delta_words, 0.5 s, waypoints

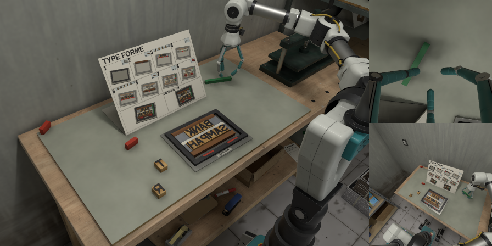R 230 764 1204, 1 100 -1, 31 -1 -95, 48, tips 0 -31 200, 27 15 200, -26 15 200. Base. Camera 854, 4 67 74, 100 -5 0

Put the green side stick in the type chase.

R left 20 down 19 away 33 tipaway 1 open 1t500500500i500500500m499499499 B500500500
